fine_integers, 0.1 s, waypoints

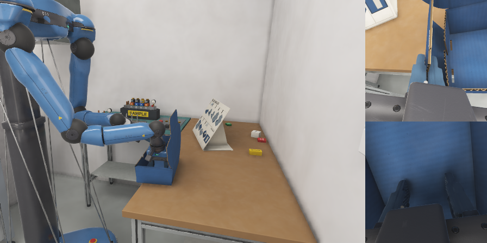R 528 0 19, 1 24 -97, 100 -7 0, 56. L 474 162 104, 84 18 -51, -8 -89 -45, 6. Base. Camera 706 -944 507, -8 96 -25, 100 9 3
52839,-38,1889,-21617,-20240,-2652,5643,47358,16207,10433,-24127,4070,-13030,624,0,0,0

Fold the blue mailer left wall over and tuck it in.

52925,-93,1179,-21650,-20214,-2634,5645,47241,15170,10998,-23860,4240,-12885,23,-22,-4,-1
